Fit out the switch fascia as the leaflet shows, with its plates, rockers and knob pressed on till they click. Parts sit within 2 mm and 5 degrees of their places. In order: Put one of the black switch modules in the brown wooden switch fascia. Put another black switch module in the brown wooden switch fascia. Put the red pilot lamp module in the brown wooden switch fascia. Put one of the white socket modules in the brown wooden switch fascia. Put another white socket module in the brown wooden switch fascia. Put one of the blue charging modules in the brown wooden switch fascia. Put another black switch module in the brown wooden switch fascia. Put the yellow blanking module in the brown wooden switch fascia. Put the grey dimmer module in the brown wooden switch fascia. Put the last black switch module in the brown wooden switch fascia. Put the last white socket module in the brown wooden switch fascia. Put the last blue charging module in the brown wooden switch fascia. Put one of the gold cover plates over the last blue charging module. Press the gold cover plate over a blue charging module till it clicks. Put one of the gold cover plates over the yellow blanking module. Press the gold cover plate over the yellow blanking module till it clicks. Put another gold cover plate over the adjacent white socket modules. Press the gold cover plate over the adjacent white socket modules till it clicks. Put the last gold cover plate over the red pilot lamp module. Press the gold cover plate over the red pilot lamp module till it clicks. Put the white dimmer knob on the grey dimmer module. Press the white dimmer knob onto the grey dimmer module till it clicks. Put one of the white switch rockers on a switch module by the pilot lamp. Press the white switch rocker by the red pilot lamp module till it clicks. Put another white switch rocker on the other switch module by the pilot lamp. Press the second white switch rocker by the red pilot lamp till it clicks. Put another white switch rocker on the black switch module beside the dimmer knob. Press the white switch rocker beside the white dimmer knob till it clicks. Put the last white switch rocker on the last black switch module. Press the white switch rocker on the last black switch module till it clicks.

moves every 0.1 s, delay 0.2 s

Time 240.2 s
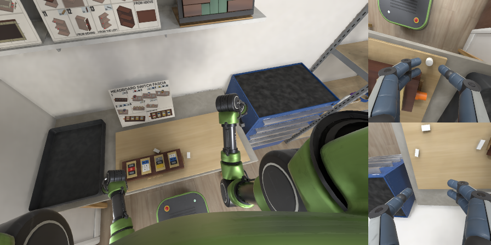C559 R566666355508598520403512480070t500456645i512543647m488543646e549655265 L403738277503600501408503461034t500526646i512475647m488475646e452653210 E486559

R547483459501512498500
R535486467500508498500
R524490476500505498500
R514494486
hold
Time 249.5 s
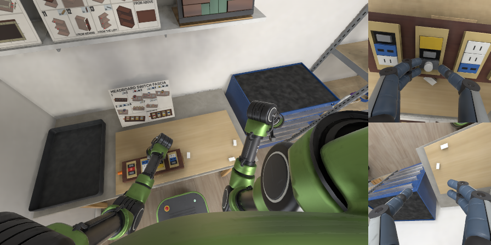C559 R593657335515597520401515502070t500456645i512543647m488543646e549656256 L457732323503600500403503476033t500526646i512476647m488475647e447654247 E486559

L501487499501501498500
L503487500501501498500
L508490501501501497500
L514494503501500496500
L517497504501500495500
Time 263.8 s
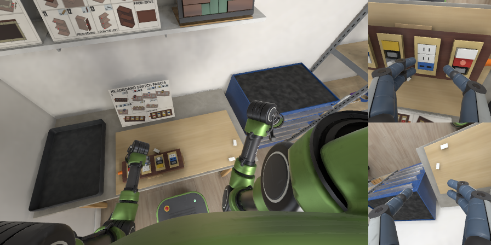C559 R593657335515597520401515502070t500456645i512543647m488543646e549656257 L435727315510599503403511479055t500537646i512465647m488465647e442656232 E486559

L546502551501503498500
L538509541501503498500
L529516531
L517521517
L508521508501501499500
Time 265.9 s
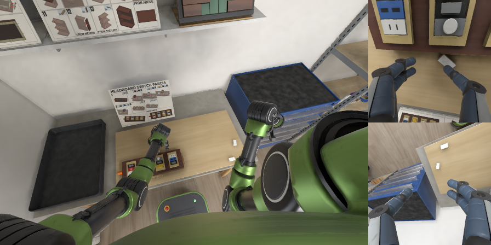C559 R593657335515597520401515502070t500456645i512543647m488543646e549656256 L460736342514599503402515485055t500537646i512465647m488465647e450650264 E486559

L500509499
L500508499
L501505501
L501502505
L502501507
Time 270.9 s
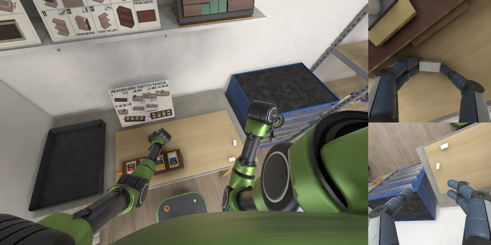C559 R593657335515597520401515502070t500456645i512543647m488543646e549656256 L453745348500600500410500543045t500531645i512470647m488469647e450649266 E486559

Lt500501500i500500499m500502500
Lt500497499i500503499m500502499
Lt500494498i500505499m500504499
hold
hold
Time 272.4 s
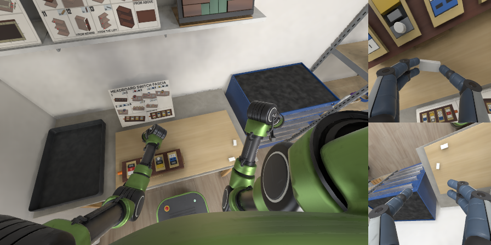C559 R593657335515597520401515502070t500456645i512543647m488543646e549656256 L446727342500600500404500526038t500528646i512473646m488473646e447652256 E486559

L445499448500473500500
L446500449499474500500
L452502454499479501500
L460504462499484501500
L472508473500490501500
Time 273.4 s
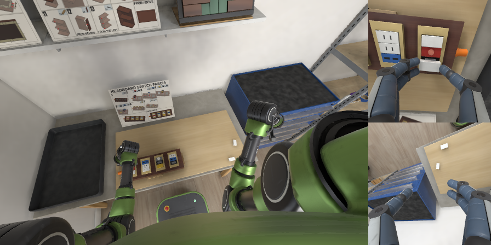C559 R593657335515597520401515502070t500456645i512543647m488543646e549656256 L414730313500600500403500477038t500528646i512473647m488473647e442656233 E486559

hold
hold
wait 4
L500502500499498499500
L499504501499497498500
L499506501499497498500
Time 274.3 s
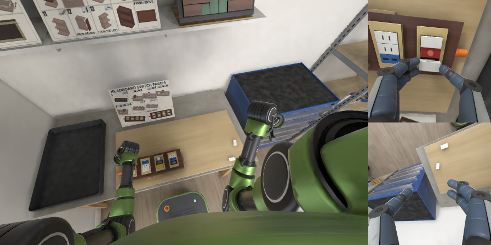C559 R593657335515597520401515502070t500456645i512543647m488543646e549656256 L414730313500600500403500477038t500528645i512472647m488473647e442656233 E486559

L499507500499498499500
L500506499
L500505499
L500503499
hold
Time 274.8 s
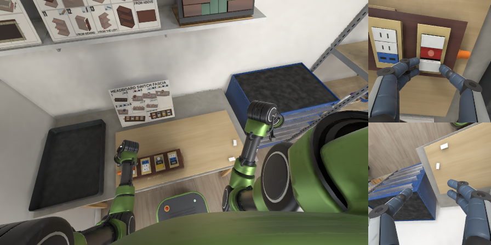C559 R593657335515597520401515502070t500456645i512543647m488543646e549656256 L413732313501600498404501474038t500528645i512472647m488473647e441656236 E486559

hold
L500500499
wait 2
Lt500498500i500502500m500502500
Lt500501500i500501500m500501500
Lt500502500i500498500m500498500
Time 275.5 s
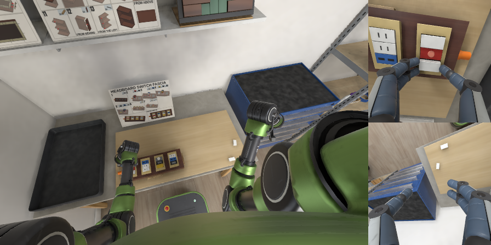C559 R593657335515597520401515502070t500456645i512543647m488543646e549656256 L413733313501600498404501474038t500528645i512472647m488473647e441656236 E486559

Lt500503500i500497500m500497500
Lt500503500i500495500m500495500
Lt500507500i500493500m500493500
hold
Li500497500
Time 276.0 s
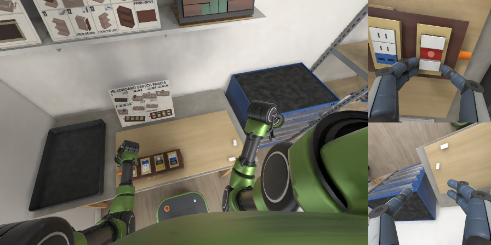C559 R593657335515597520401515502070t500456645i512543647m488543646e549656256 L414733313501600498404501474045t500531646i512469647m488469647e441656236 E486559

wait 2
L500497499
L500491499500500499500
L503488499501500498500
L507489500501501497500
L513493501502501496500
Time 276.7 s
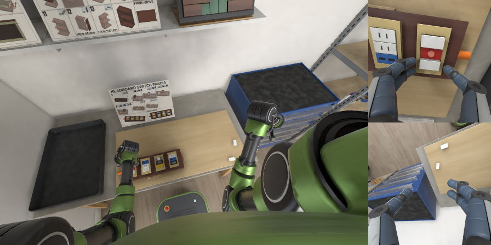C559 R593657335515597520401515502070t500456645i512543647m488543646e549656256 L414733313502600498404501474055t500537646i512465647m488465647e441656236 E486559

L520496503503502495500
L522499503503502495500
L519501503502502495500
L514504501
L507506500
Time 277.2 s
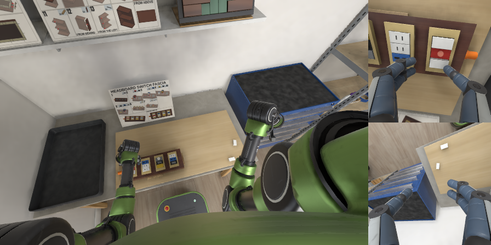C559 R593657335515597520401515502070t500456645i512543647m488543646e549656256 L419730314507600501403507476055t500537646i512465647m488465647e442656234 E486559

L503506500
L500506500
L500505500
hold
L500505500501500499500
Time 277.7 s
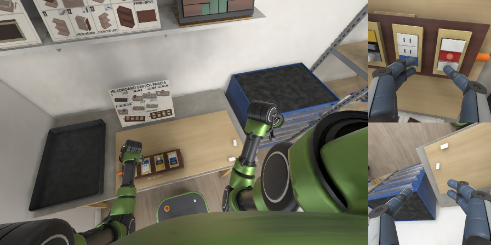C559 R593657335515597520401515502070t500456645i512543647m488543646e549656256 L423731315510600502403510476055t500537645i512465647m488465647e442656234 E486559

hold
hold
hold
R499503501504505498500t500505500i500495500m500495500 L500495499
R499509502509511496500 L497485499t500501501
R498517503515520495500t500505500i500495500m500495500 L487469496501499500500
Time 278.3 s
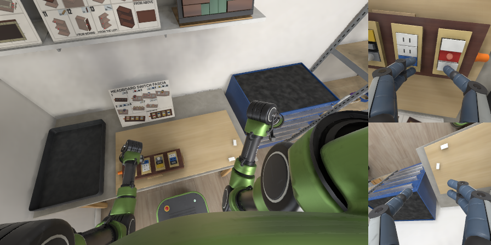C559 R593657335515597520401515503070t500456645i512543647m488543646e549656257 L423731315509600502403509476055t500536645i512465647m488465647e441656235 E486559

R498523503520529495500t500501500i500499500m500499500 L475456492502498502500
R498528504524536497500t500508499i500494499m500494499 L462448486502496504500
R498530506527541501500t500502500i500497500m500497500 L453443482502495506500t500499500
R498531507529544505500t500508499i500493499m500493499 L449441479503493507500
R499531508530545509500t500498501i500500501m500500501 L448440476503493508500
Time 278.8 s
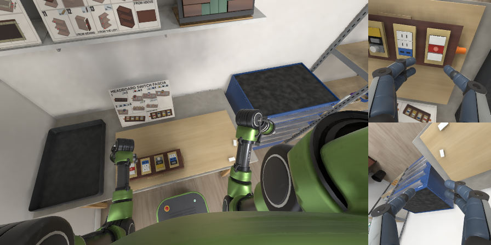C559 R593666337531588535410514542055t500464645i512536646m488537646e548655248 L414716313507600505404508474056t500537646i512465647m488465647e442656230 E486559

R500530507531544514500t500498501 L449440472503492509500
R500528506531542518500 L450439469502492510500
R500527506530540521500i500501500 L452439465502492510500
R500526505530539524500 L453439463502492510500
R500526505529538527500 L455440460502492510500
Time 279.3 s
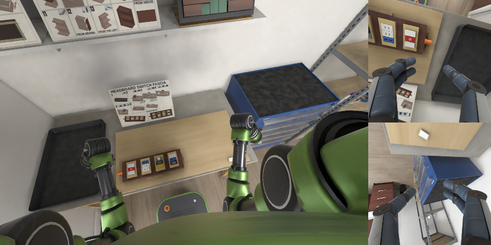C559 R592678341544576548454473585055t500464646i512536647m488536647e548655247 L392691302494599509407498464055t500537646i512465647m488465647e444656226 E486559

R500526506529537530500 L458441459502493509500
R501525506528535533500 L463445460501494508500
R501525506527534534500 L469451463500495507500
R501525506525534536500 L476461470
R500524506523534537500 L483472478500498503500
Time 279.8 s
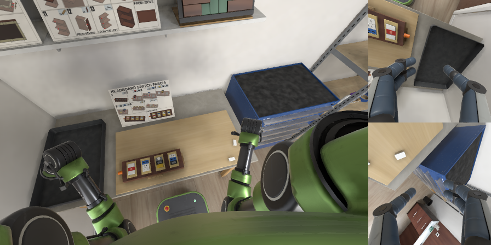C559 R592690345542572556520433571055t500463646i512536647m488536647e546655246 L374666286482598512412489454055t500537646i512465647m488465647e445656227 E486559

R500524506521534538500 L490484487
R501524506519534539500
R501525507517534539500 L499497497
R501525507515535539500
R501525507512536539500
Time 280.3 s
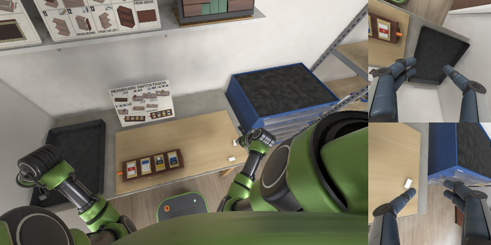C559 R592701348532573560581446523055t500463646i512536647m488536647e542655246 L368657279478597511413486452055t500537646i512465647m488465647e444656230 E486559

R501525507509538539500
R501525508505539537500
R500525508502541536500
R500526508498542534500
R499527508495543533500
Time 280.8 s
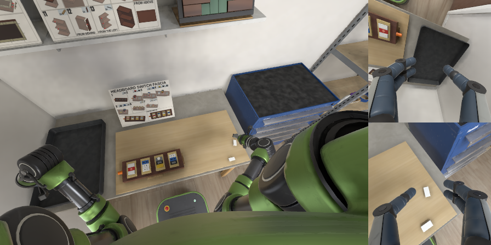C559 R592712351522580556594498467055t500463646i512536647m488536647e542655249 L368657279478597511413486452055t500537646i512465647m488465647e443656230 E486559

R500528508492544530500
R500528507489545527500
R500529506485546524500
R499530506482545521500
R500528506481542517500
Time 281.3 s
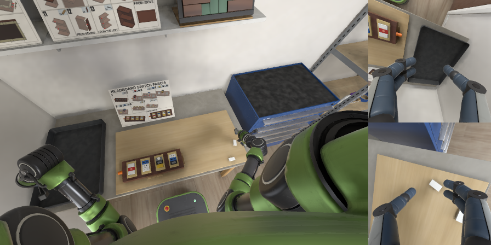C559 R592724354513593535548525416055t500463646i512536647m488536647e545655252 L368657279478597511413486452055t500537646i512465647m488465647e443656230 E486559

R500526505481536514500
R500522503484527509500
R500517502488517506500
R500511500492509503500
hold
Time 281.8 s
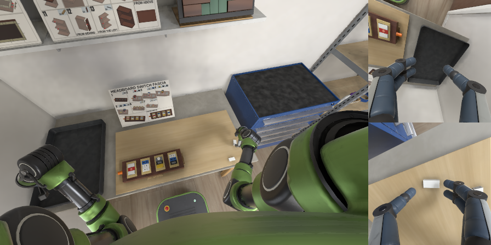C559 R592736356502600505494505400055t500463646i512536647m488536647e551656261 L368657279478597511413486452055t500537646i512465647m488465647e443656230 E486559

hold
hold
L500500499
hold
hold
hold
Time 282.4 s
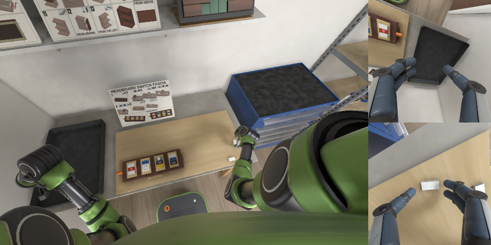C559 R592738356500600500489500401055t500463646i512536647m488536647e553655265 L368657279478597511413486452055t500537646i512465647m488465647e444656230 E486559

R499500499
hold
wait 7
R499505498
R498512498501500500500
R499516498
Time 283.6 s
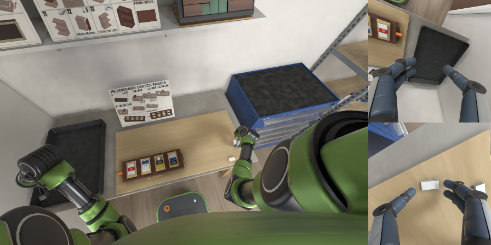C559 R592739356500600500489500401055t500463646i512536647m488536647e553655265 L368657279478597511413486452055t500537646i512465647m488465647e444656230 E486559

R499516498
R500511498
hold
hold
hold
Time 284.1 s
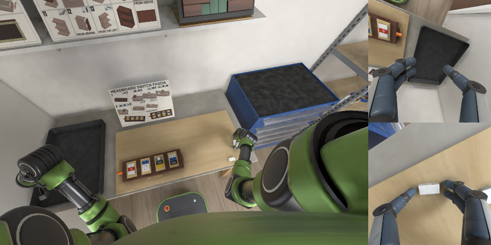C559 R591744355500600500489500401055t500463646i512536647m488536647e554655266 L368657279478597511413486452055t500537646i512465647m488465647e444656230 E486559

Rt500504500i500495500m500495500
Rt500505500
Rt500505500i500495500m500495500
Rt500505500i500494500m500494500
Rt500506500i500494500m500494500
Rt500506500i500494500m500494500
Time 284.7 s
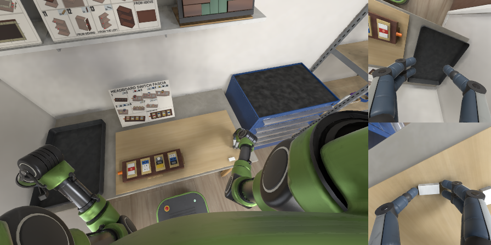C559 R591745355500600500489500401047t500468646i512532647m488532647e554655267 L368657279478597511413486452055t500537646i512465647m488465647e444656230 E486559

Rt500506500i500494500m500494500
Rt500503499i500498499m500498499
Rt500506498i500495498m500495498
hold
Rt500507498i500494499m500494499
Ri500495499m500495499
hold
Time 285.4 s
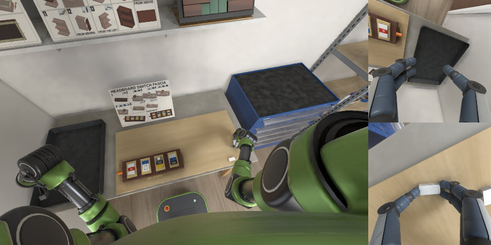C559 R591745355500600500489500401038t500472646i512527646m488527646e554655267 L368657279478597511413486452055t500537646i512465647m488465647e444656230 E486559

hold
R500491499
R500481500
R498466500500496500500
R494456502500492500500
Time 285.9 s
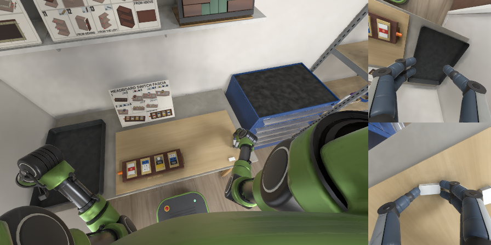C559 R591743355500600500489500401038t500473645i512528647m488528647e554655266 L368657279478597511413486452055t500537646i512465647m488465647e444656230 E486559

R484456505500489500500
R471465509500487501500
R453479514500483501500
R438490518500478500500
R426497517500474500500
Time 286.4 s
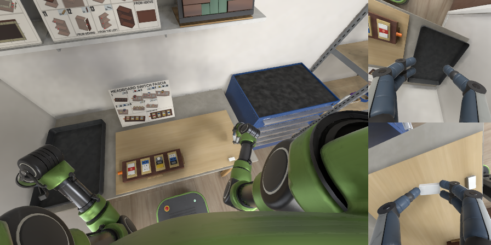C559 R585728358500600501502501400038t500473645i512528647m488528647e551656262 L368657279478597511413486452055t500537646i512465647m488465647e444656230 E486559

R419499514500471501500
R416499508500469501500
R415499503500468501500
R415499497500467501500
R415500491500466501500
